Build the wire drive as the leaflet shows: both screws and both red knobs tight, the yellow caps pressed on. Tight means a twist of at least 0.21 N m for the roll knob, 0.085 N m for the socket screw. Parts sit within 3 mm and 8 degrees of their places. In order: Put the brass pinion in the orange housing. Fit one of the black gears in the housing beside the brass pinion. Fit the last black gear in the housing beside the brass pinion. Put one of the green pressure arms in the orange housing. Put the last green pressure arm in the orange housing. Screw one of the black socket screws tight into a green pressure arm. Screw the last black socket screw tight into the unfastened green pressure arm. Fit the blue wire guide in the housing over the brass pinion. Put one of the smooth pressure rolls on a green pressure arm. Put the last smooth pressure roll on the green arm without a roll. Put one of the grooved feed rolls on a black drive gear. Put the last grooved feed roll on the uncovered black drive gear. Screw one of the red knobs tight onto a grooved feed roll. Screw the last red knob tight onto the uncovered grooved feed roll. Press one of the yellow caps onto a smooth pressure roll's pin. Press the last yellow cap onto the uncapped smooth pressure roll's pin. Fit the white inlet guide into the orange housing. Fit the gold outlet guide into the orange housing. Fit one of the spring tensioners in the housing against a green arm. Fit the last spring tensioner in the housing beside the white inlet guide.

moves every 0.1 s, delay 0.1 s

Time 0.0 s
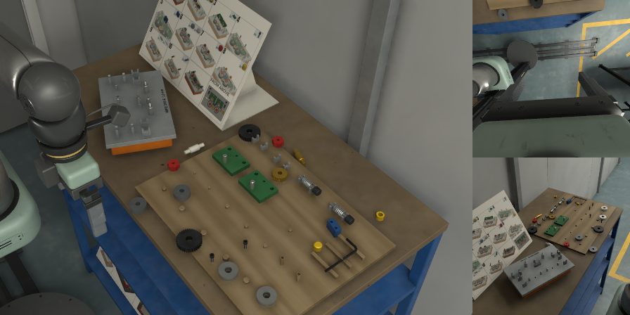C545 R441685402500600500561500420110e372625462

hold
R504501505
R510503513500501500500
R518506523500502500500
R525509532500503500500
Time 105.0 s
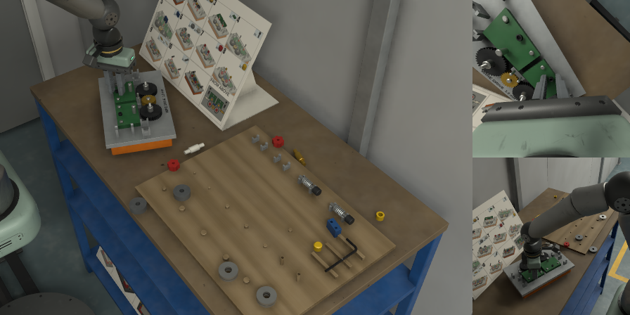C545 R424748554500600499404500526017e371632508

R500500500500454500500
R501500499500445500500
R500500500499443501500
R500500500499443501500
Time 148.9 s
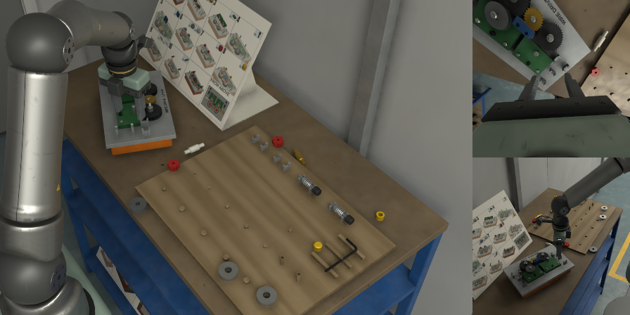C545 R439738515501600501588500452054e426633437

R508501448499508501500
R508502448499508500500
R508505448499508500500
R507511449499508500500
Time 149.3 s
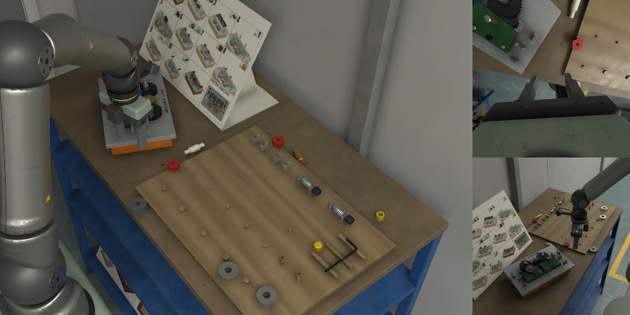C545 R443739492500600500581500441054e423627421

R507517451500507500500
R507520455500506500500
R506519464499505500500
R503517477499504500500
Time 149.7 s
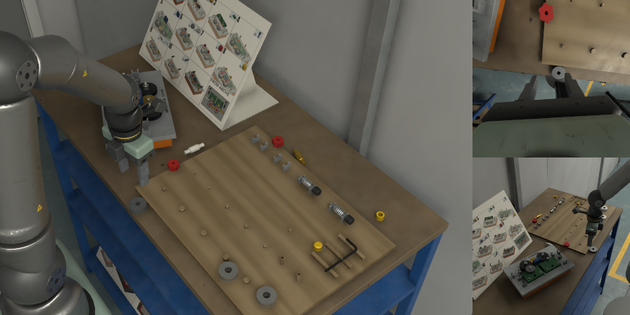C545 R446747473500600500575500434054e421625413

R501512489
R501506496
hold
hold
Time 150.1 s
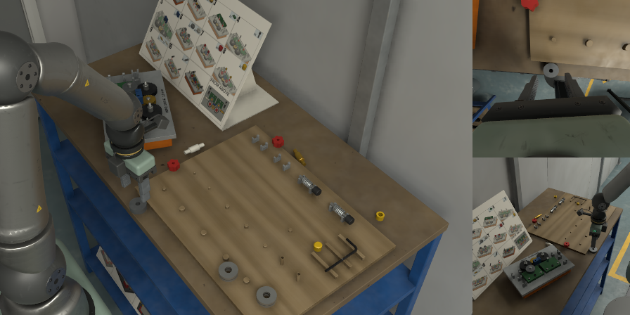C545 R446750470500600500574500432054e421625413

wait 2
R500510501
R500519501
R500522500
R499520499
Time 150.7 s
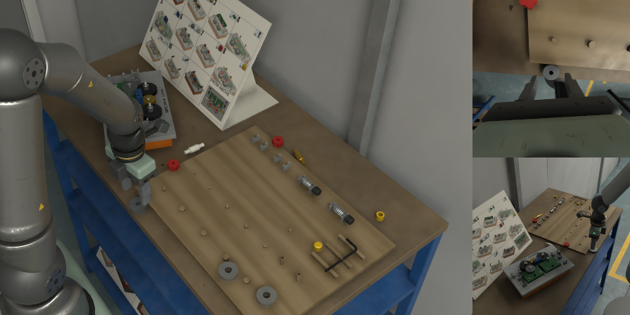C545 R446755470500600500574500432054e424626419

R500518500
R500516500
R500509500
hold
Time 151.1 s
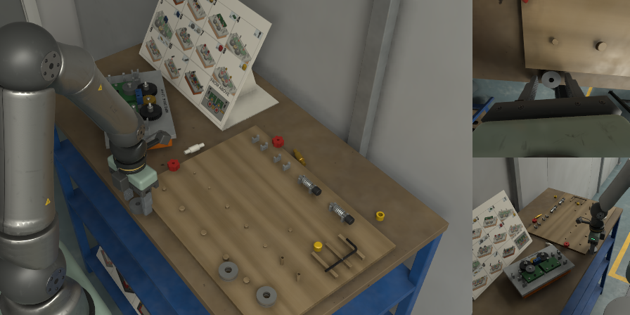C545 R446763470500600500574500432054e427628425

hold
R500500500500501500474
hold
R500500500500500500500
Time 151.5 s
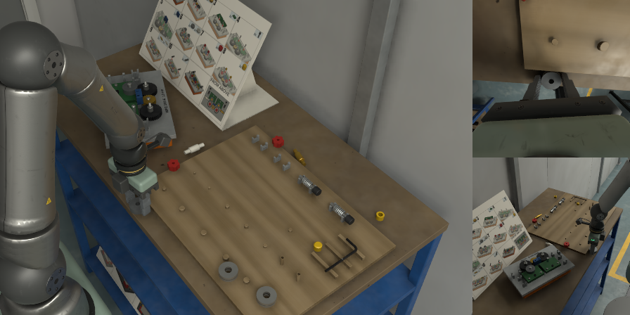C545 R446763470500600500573500432036e427628425

hold
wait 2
R500490500500500500490
R500478501
R499468505
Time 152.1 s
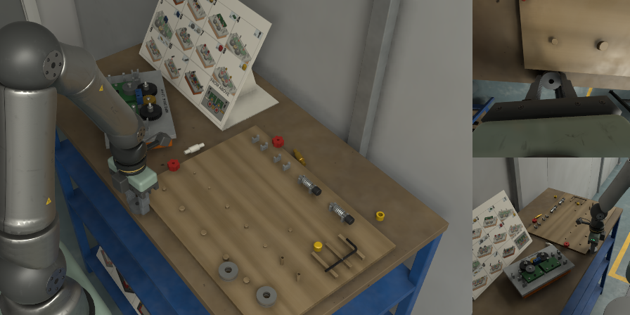C545 R446760470500600500573500432036e425627421

R499464510500499500500
R498465518
R496468526500499500500
R496472535500498500500
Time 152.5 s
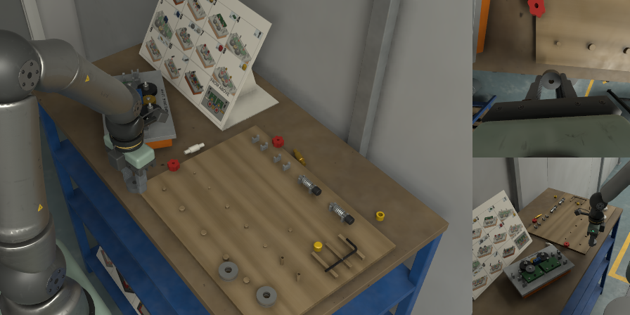C545 R446747474500600500574500433036e421625414

R495477542500498500500
R494487547500498500500
R494496550500498500500
R494499551501498500500
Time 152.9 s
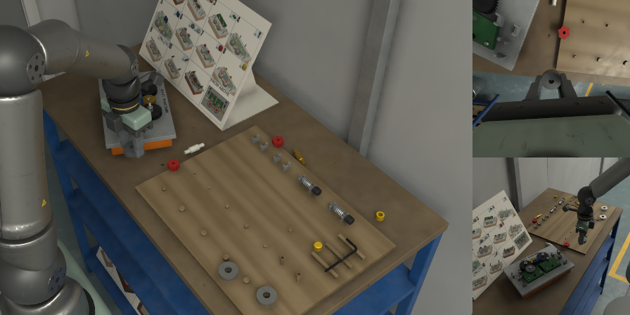C545 R443737492500600500576500435036e422627421

R494500551501497500500
R493500551501497500500
R494500551500498500500
R494500548500498500500
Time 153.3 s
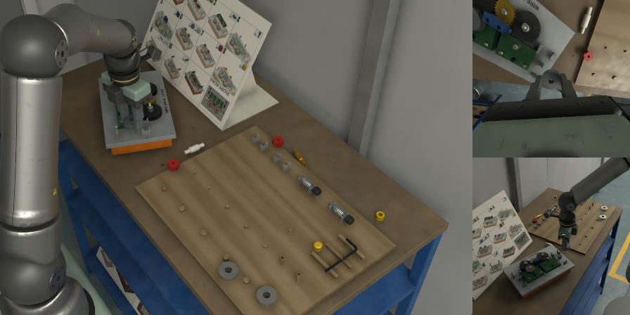C545 R440737517500600500578500438036e427635442

R495502543501498500500
R496506531501498500500
R498510517
R499507507
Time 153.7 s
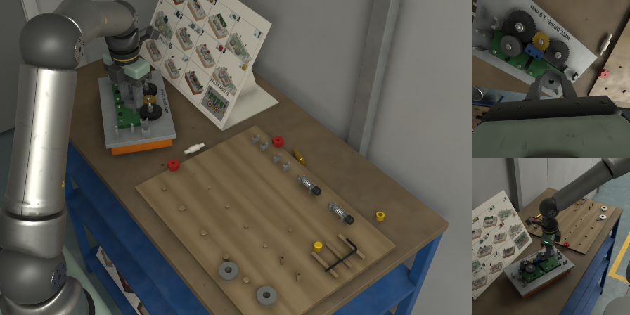C545 R438739534500600500580500440036e428643453

hold
hold
hold
hold
R500502500
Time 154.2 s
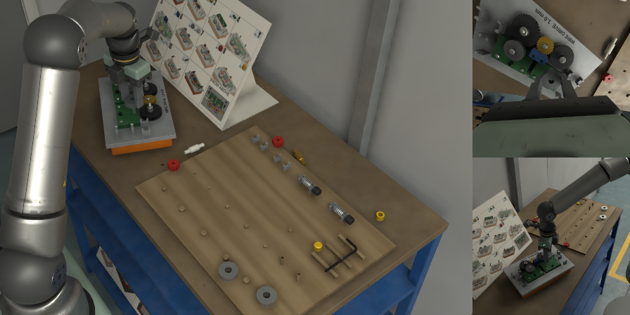C545 R437740535500600500580500440036e428643453

R500504500
R500505500
R500504500
R500504500
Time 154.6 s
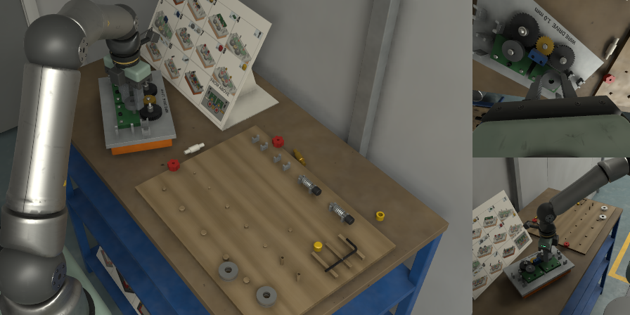C545 R437742535500600500580500440036e428643454

R500505500
R500505500
R500505500
R500504500
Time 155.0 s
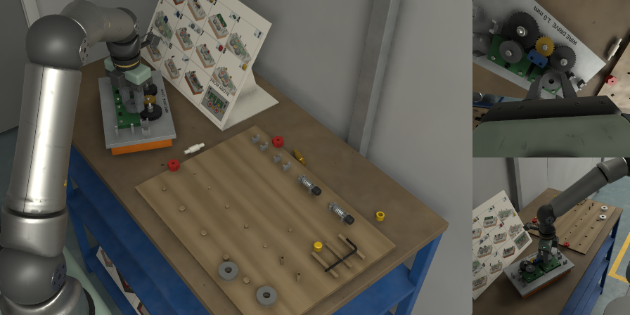C545 R437744535500600500580500440036e428644455

R500504500
R500505500
R500505500
R500505500
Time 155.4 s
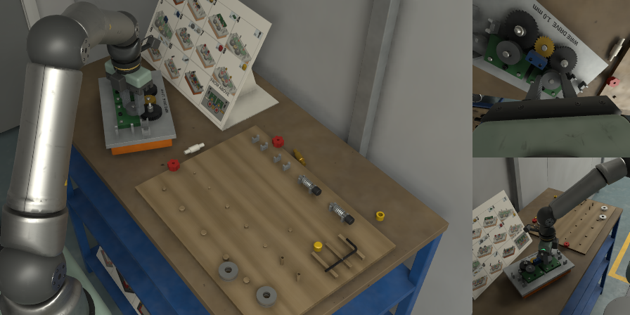C545 R437747535500600500580500440036e428645455

R500504500
R500502500
hold
hold
R500501500500500500510
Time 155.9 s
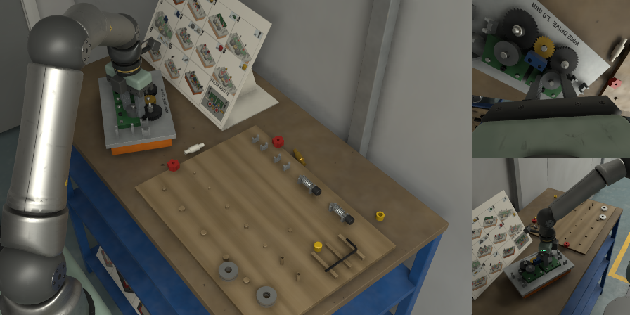C545 R437748535500600500580500440036e428645456

hold
hold
hold
R500494500
R501484499
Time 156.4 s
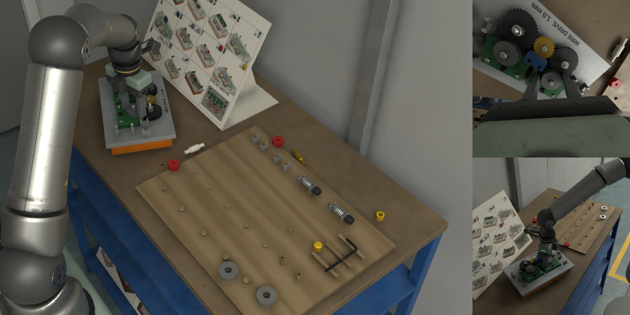C545 R437748535500600500580500440046e428645456

R505478492
R513480479
R520485468500501500508
R523491463
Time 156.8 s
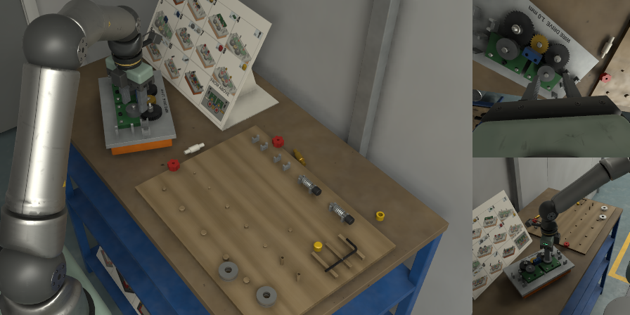C545 R440740530500600500580500440046e428641450

R524496461500501500500
R526499458
R528499455499502500500
R528500455
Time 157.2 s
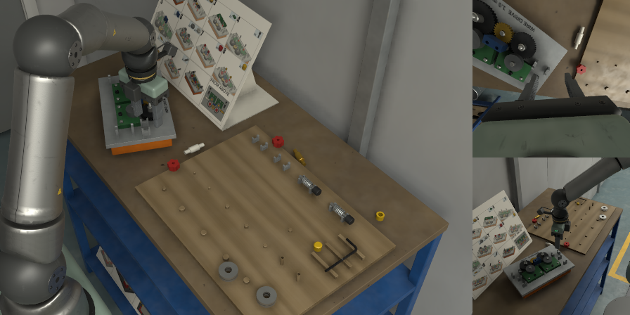C545 R453738511500600501579500439054e430632434

R527500455500501500500
R527500455500501500500
R528500455
R528500456499501500500
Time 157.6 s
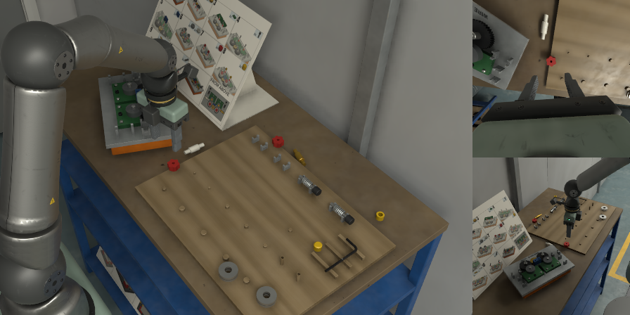C545 R465738491500600501578500437054e430628423

R528500455
R528501455500501500500
R527503456500502500500
R527506455
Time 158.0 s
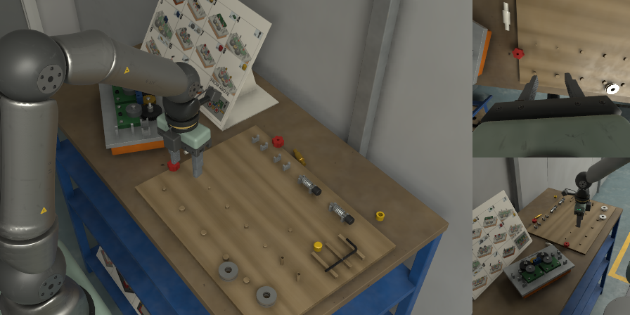C545 R476738474500600501577500437054e430627416

R527507455
R528507456499501500500
R528507456
R527507456500501500500
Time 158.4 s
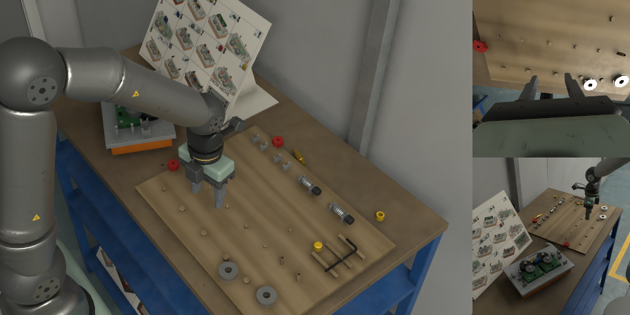C545 R488741454500600500576500435054e431626411

R527506455500501500500
R528505455
R528503456499502499500
R527503455
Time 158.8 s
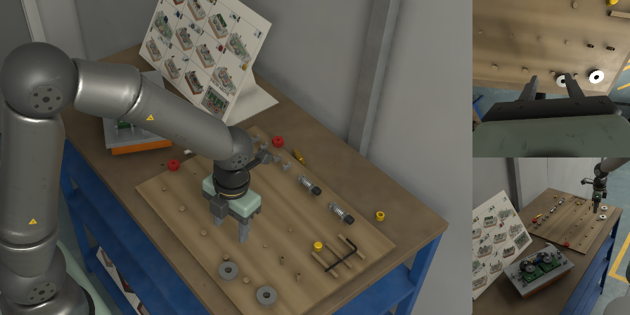C545 R501743435499600501575501434054e436627409

R527503456500501500500
R526503458500501500500
R521504466
R514508477e514505502
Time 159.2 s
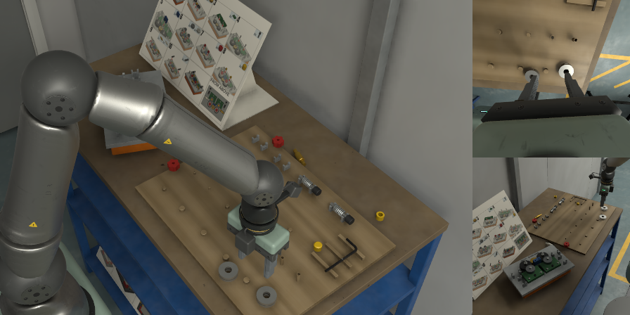C545 R514745413500600500574500433054e445629406

R508508488
hold
R500501499
R500500500500501500500
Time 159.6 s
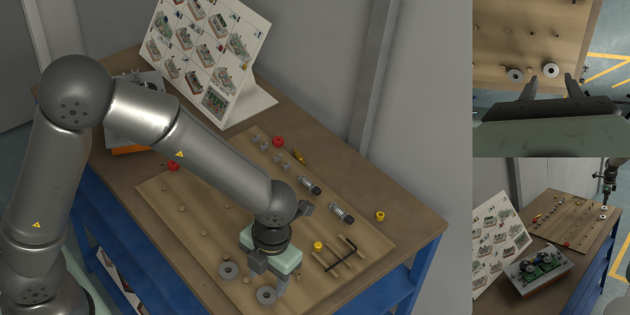C545 R517747409500600500574500433054e448630407

hold
R500500500
R500505501
R500515501
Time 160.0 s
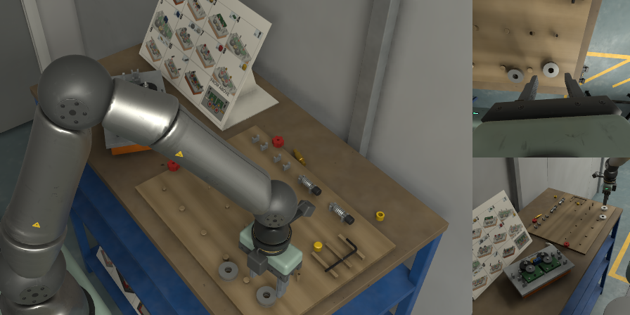C545 R517747409500600500573500432054e448630407

R500521501
R500521501
R500519500
R501517500
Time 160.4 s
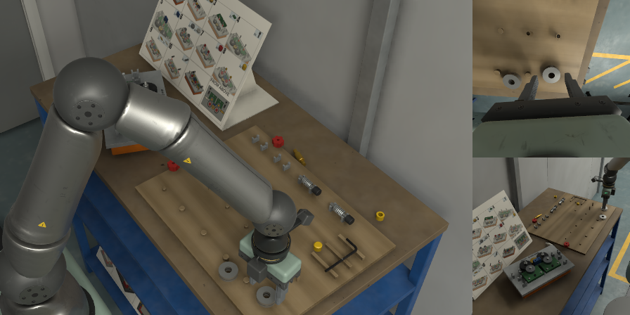C545 R517755409500600500573500432054e453632409

R500512500
R500505500
hold
R500500500
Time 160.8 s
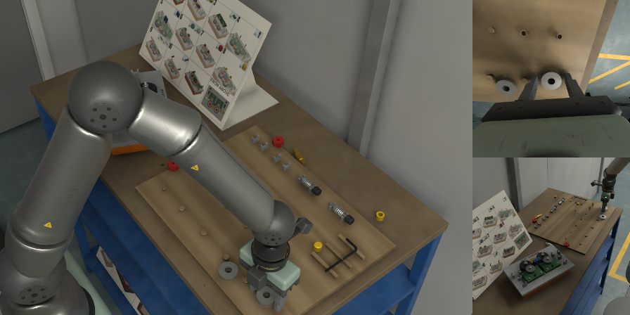C545 R517760409500600500573500432054e456634409

R500500500500500500474
hold
hold
hold
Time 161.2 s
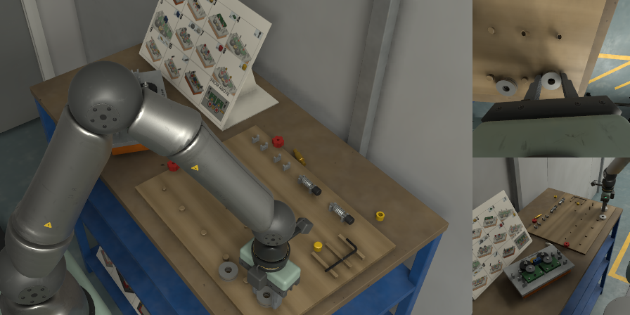C545 R517760409500600500573500432039e456634409

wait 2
R500490500
R499479502
R494474512
R488475523
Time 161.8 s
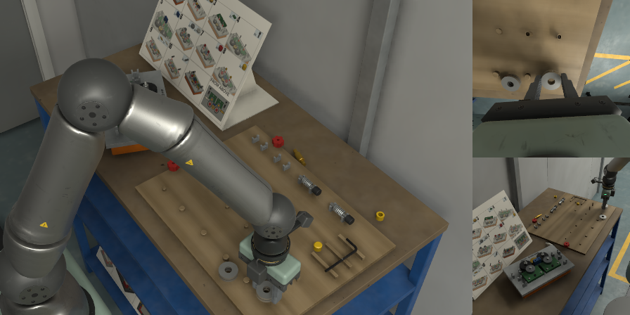C545 R516753411500600500573500432039e451631409

R484481532
R482488537
R481493541500501500500
R479494543
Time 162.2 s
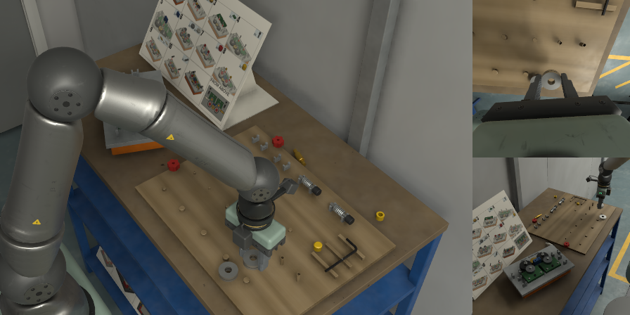C545 R508747427500600500573500431039e442628411

R478494545
R477495547
R477494547
R478493547500501500500
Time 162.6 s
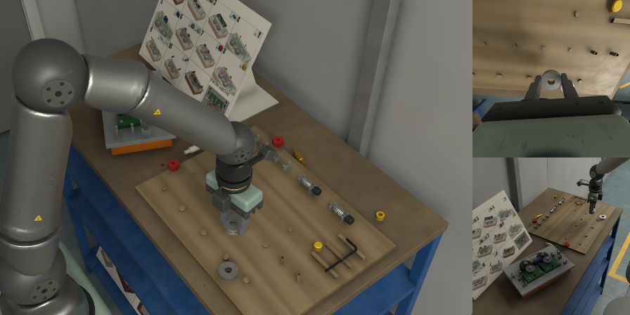C545 R498744447500600500572500431039e437628414

R478491546
R478490546
R477490546
R477491546501501500500
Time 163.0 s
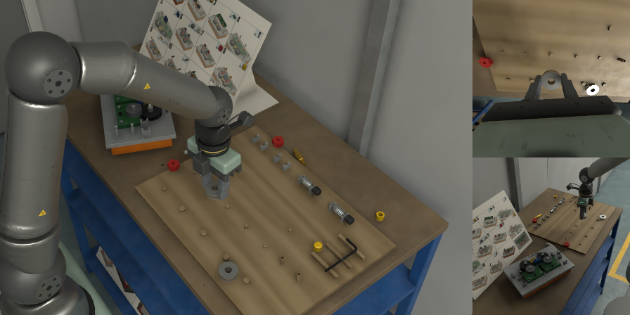C545 R489741465500600500572499430039e434628417

R478491547
R478492547
R477495547
R477497547500501501500
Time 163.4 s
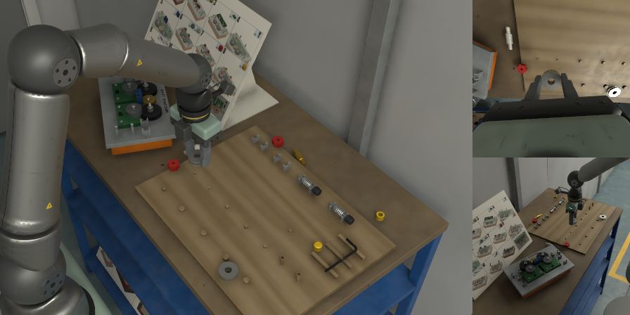C545 R479737486500600500571500430039e433629424

R477499547
R477500547
R477500547
R478500547501501500500
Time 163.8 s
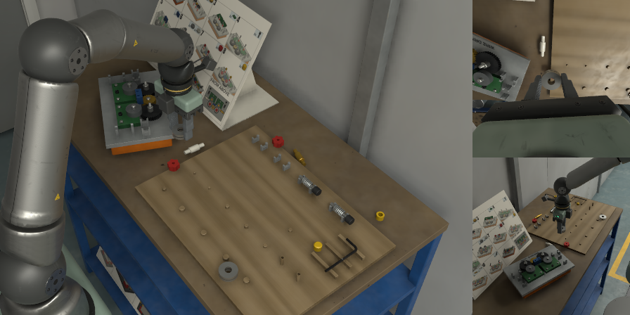C545 R467737509500600500570500429039e433635437

R477500547
R477499548
R477499548
R478500547
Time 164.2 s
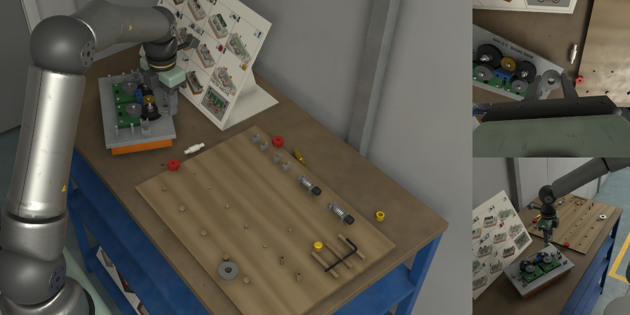C545 R457737530499600500570500428039e432642450

R477500547501501499500
R477500547
R478501545500501500500
R480502541
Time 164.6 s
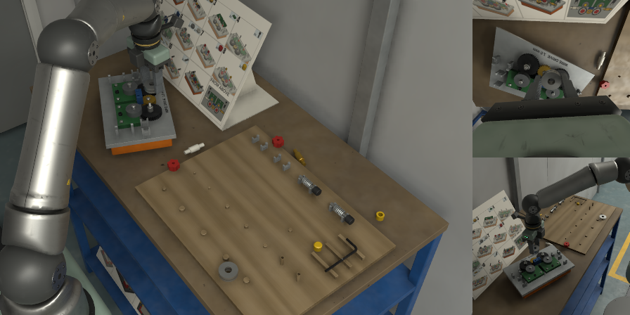C545 R448737548500600500569500428039e430650461

R486507529
R492510516501500500500
R497507506
R499501502
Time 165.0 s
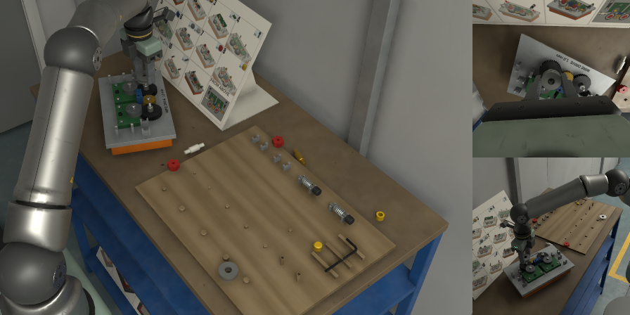C545 R442740559500600500569500427039e428661471

R500499500
hold
hold
R500502500
R500504501
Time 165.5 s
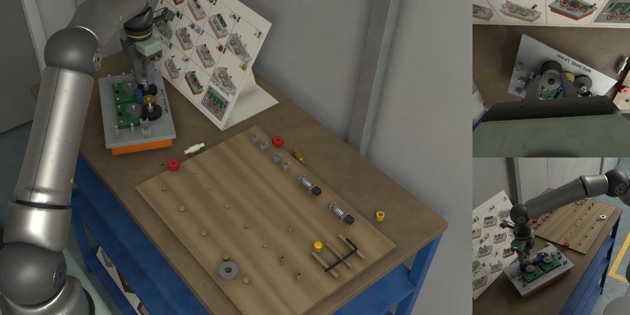C545 R442740559500600501569500427039e428661471

R500505500
R500504500
R500504500
R500505500
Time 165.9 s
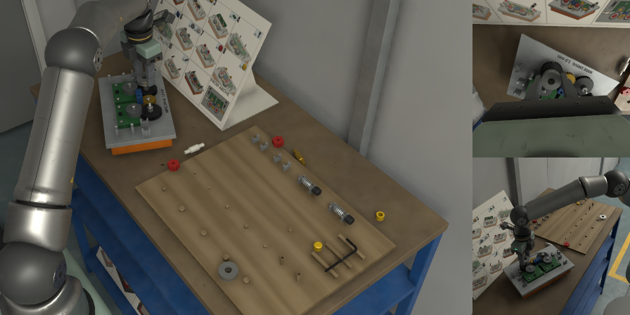C545 R442742559500600501569500427039e428662472

R500505500
R500505500
R500505500
R500504500
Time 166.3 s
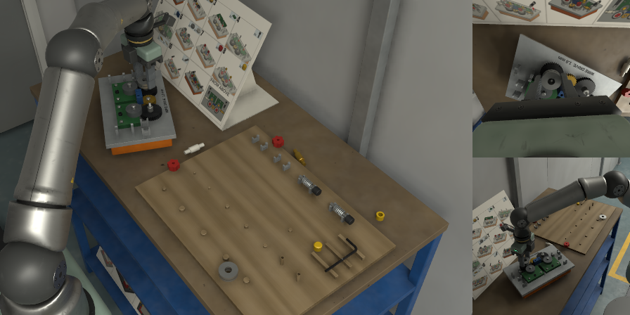C545 R442745559500600500569500427039e428662472

R500505500
R500505500
R500504500
R500504500
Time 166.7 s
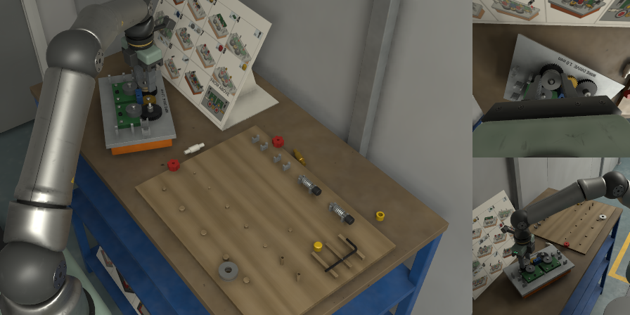C545 R442747559500600501569500427039e428663473

hold
hold
hold
R500500500500500500510
R500500500500500500507
